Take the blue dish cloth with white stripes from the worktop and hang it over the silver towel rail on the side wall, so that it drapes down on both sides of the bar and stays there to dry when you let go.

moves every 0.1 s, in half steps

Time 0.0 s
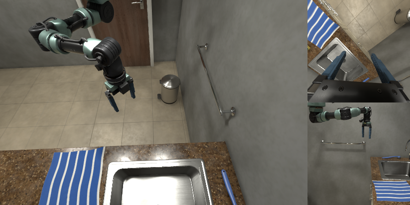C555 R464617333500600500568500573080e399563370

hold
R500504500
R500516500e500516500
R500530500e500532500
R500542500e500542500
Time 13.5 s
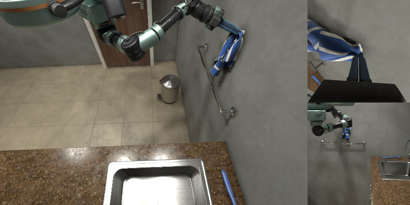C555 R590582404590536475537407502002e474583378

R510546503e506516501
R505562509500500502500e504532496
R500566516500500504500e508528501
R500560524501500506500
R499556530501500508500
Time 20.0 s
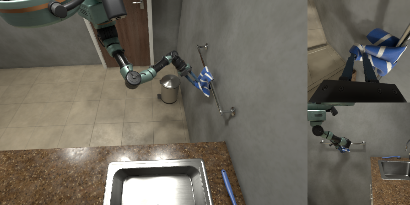C555 R566677415569568474570429502030e465633381

hold
R500500500500500500511
R492492503
R479480506500500500519
R457470508e483490484
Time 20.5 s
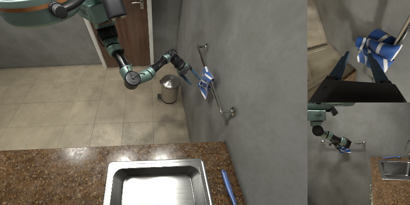C555 R562674416569568474570429502062e464633381

R437466510500500500517e472490479
R423470511e462496478
R417478506500500502505e456500478
R429484503e462500482
R452490501e473498489
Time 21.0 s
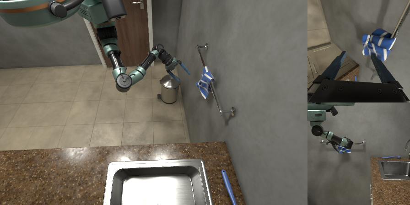C555 R542667419569568475571429502080e454632375

R474496500
hold
hold
hold
hold
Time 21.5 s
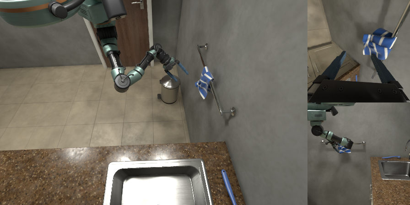C555 R540667418569568474571429502080e452631374

hold
hold
hold
hold
hold
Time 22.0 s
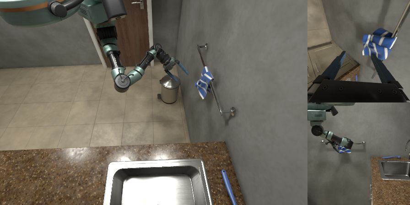C555 R540667418569568474571429502080e452631374

hold
hold
hold
hold
hold
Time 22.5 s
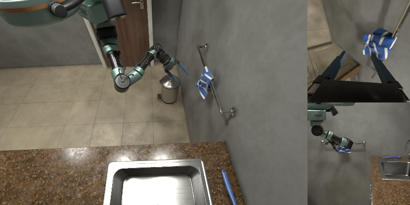C555 R540667418569568474571429502080e452631374

hold
hold
hold
hold
hold
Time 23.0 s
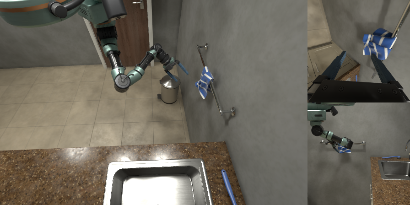C555 R540667418569568474571429502080e452631374

hold
hold
hold
hold
hold
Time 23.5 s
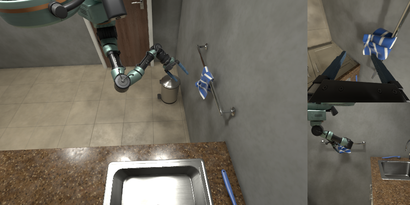C555 R540667418569568474571429502080e452631374

done
